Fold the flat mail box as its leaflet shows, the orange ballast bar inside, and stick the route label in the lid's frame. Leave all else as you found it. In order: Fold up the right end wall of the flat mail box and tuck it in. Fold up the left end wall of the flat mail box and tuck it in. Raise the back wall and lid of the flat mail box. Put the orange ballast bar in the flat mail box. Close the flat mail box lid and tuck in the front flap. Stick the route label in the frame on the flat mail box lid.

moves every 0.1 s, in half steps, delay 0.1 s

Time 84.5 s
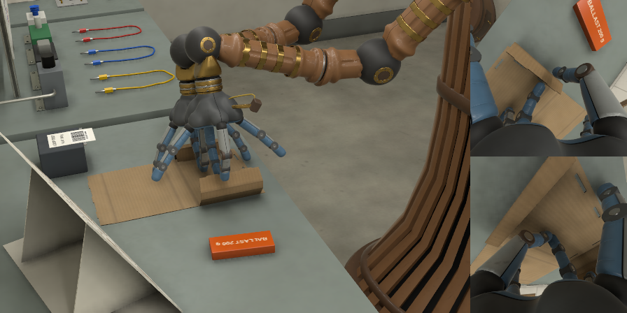C528 R471707627507597476530475408000t500497677i616500677m500509680r385500677e542648714 L485690587509596473530472409029t500524679i646500657m500476679r354500658e578645630

L509484476536500511500e489496482
L509490474536502511500
L509496474536504509500
L509500476536510507500
L507502476534516507500
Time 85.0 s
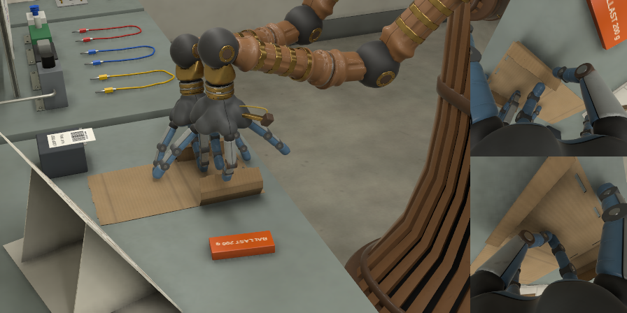C528 R471707627507597476530475408000t500497677i616500677m500509680r385500677e542648714 L486686583499600503530504405029t500524679i646500657m500476679r354500658e576644625

L505502478528520505500e462470487
L505504480526524503500e441446514
L503508486524526503500e431432517
L502512488524526503500e434430501
L505516486524524501500e441434478
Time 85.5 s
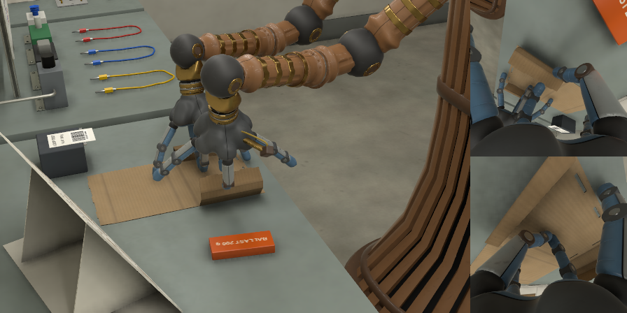C528 R471707627507597476530475408000t500497677i616500677m500509680r385500677e542648714 L487687578497594533512533406029t500524679i646500657m500476679r354500658e564634624

L507522484526520501500e450442456
L505526486526506501500e460454450
L502532492524492501500e478474453
L498540506518498499500e494492456
L495546520510512498500e498498458
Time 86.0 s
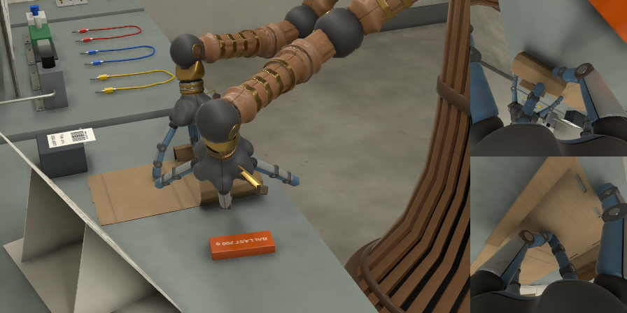C528 R471707627507597476530475408000t500497677i616500677m500509680r385500677e542648714 L488693576502583556497556418029t500524679i646500657m500476679r354500658e553621614

L493538528504508500500
L491526532504494500500
L493516532502484500500
L495506530500480502500m499499501
L495496526494482502500m499499501
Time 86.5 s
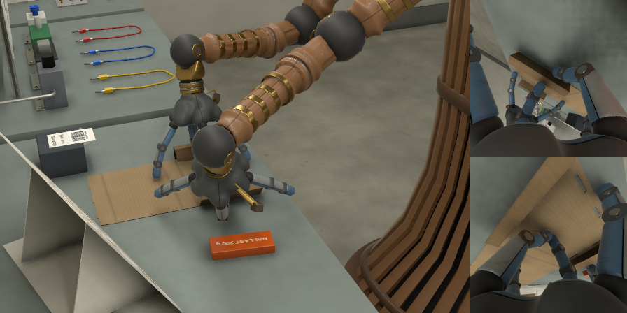C528 R471707627507597476530475408000t500497677i616500677m500509680r385500677e542648714 L486702583502577564499564423029t500524679i646500657m501476678r354500658e553622612

L495492522490486500500m499499501
L495494518486500499500
L496498512486516499500
L496498510488524500500
L496498512488526500500
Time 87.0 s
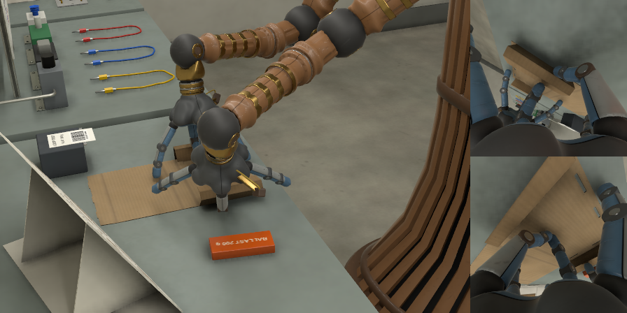C528 R471707627507597476530475408000t500497677i616500677m500509680r385500677e542648714 L484701588498582557502557418033t500527680i646500657m499474680r354500658e555624622

L496498512480522501500t500496498m501501499e503500518
L498498512472518505500e514510541
L500498512468518507500t500495497e522518549
L500500512466518507500
L498500510470516507500t500494497m502501499
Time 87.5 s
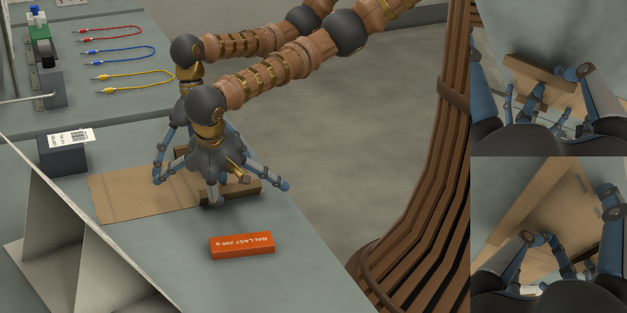C528 R471707627507597476530475408000t500497677i616500677m500509680r385500677e542648714 L484702589506593537484538409034t500528680i646500657m499474679r354500658e558626630

L500500508474514507500m502502500
L500500506476514507500t500495498m502501500
L500500506476512507500i498500502m501505498r502500502
L498502510478512507500t500494497i493500506m501507496r506500505
L498502512478512507500t500495497i492500506m501506497r508500506
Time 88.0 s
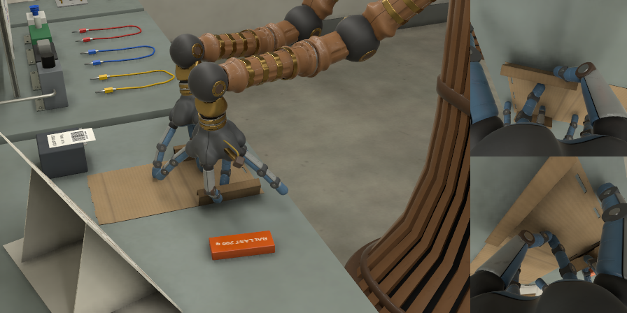C528 R471707627507597476530475408000t500497677i616500677m500509680r385500677e542648714 L484703590504599512471513405032t500527679i645500658m499475679r355500658e568634640

L497504516478510507500t500495498i492500506m501504498r508500506
L497506516482510507500t500495498i492500506m501504498r508500506
L497506516486512507500t500494498i492500505m501505498r507500505
L495506516490512506500i492500505r508500505
L496506512494508504500i492500505r508500505
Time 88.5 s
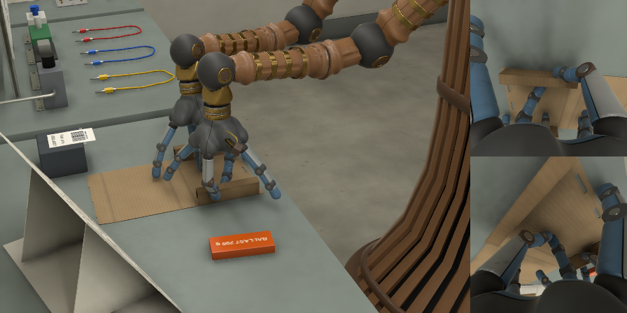C528 R471707627507597476530475408000t500497677i616500677m500509680r385500677e542648714 L483704592498600494462493408029t500525679i633500667m499477677r366500667e577640645

Lt500495498i493500504r508500505
Lt500497498i493500504m502505498r507500504
Lt500497499m502504498
Lt500498499i500500501r501500501
L500504504500506500500t500497499i502500499r498500499
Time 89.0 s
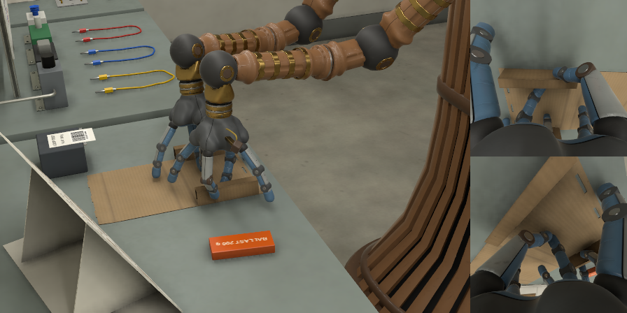C528 R471707627507597476530475408000t500497677i616500677m500509680r385500677e542648714 L483704593496599490460490409029t500525678i622500674m498477678r377500673e579641645

L500506502500510500500
L500508502500510500500m503505498
L500508502500510500500t500496499i499500501r501500501
L500510500500512500500i497500502m504506497r503500502
L500512500502512500500t500496498i496500502r505500502
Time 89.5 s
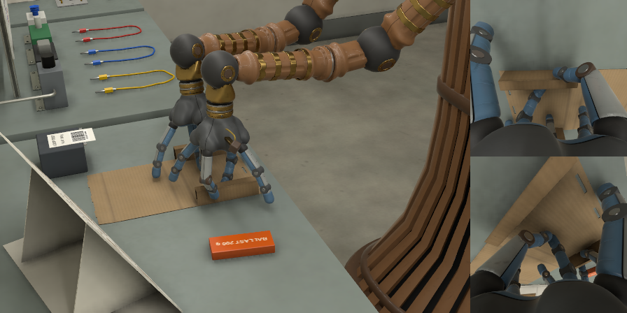C528 R471707627507597476530475408000t500497677i616500677m500509680r385500677e542648714 L483705593495599490455489411029t500525678i624500673m497476678r376500673e580642645

Lm506506497r504500502
Li497500501m507507497r503500501
Lt500495498i497500501m507510496r502500501
Lt499492497m507513494r503500501
Li498500501m507514494r502500501
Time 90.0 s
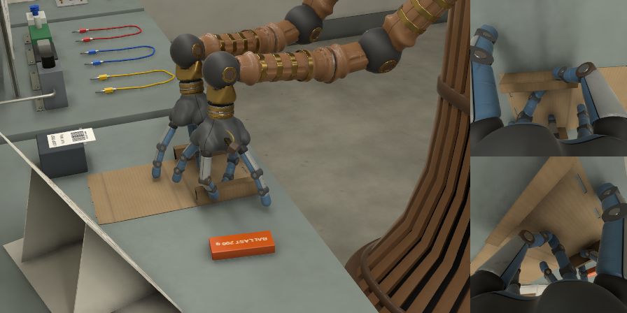C528 R471707627507597476530475408000t500497677i616500677m500509680r385500677e542648714 L483705593494599490451489413028t500524677i618500676m496477677r381500675e581643644

Lm505511495r502500501
Lt500495498i498500501m503508496
Lm501506497
Lt499497499m501505498
L500506506m501503499
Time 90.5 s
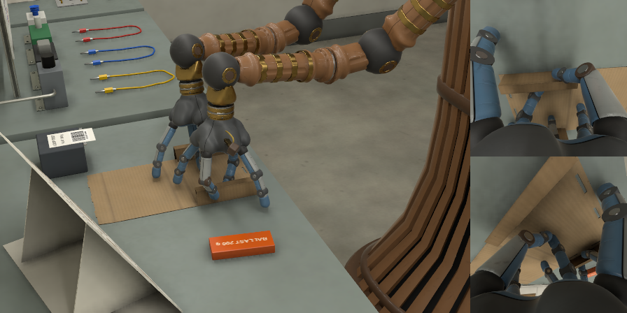C528 R471707627507597476530475408000t500497677i616500677m500509680r385500677e542648714 L483705592494599490451488414022t500522677i616500677m500480676r384500677e581643644

L498504508502496498500t500498500
L498504508502490500500
L498504508500490500500t499499500i501500500m502503499r499500500
L498504508500492498500i504500499m502502499r497500499
L498504510502494498500t500499500i506500497m502501499r494500497
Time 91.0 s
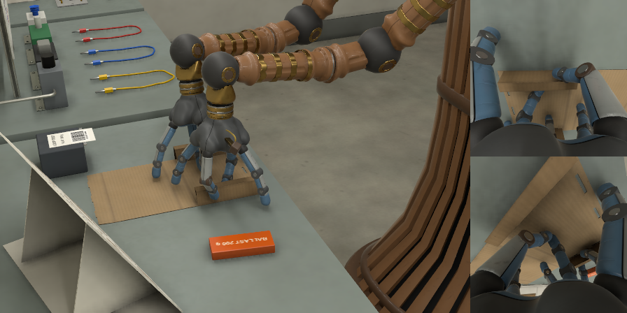C528 R471707627507597476530475408000t500497677i616500677m500509680r385500677e542648714 L483705593494599490456488411025t500523677i616500677m499479677r384500677e581643645

L498504508502494500500t500499500i507500496m502501499r493500496
L498504506502494500500t500499500i508500495r492500495
L500504506502496500500i507500496m501501499r493500496
L500504506m500502499
Lt500498499
